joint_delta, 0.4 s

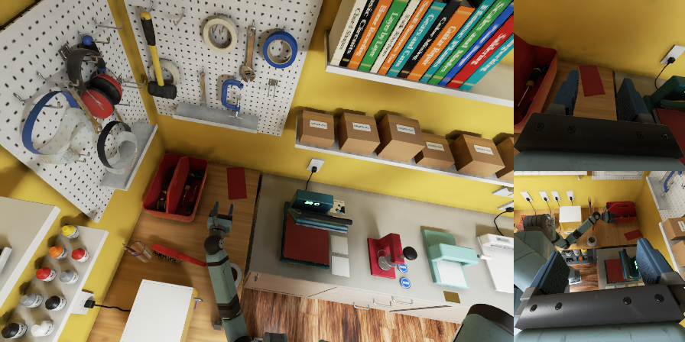R joints 105 18 -28 106 -73 88 10, 333 -57 941, 12 87 -48, 98 -1 22, 94. L joints 3 11 31 110 50 -47 145, 575 544 312, 99 -2 -16, -2 -100 2, 54. Torso joints 542. Camera 148 460 1305, 54 -3 -84, 14 -98 12

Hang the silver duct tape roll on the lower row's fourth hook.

L401449521565411437556500
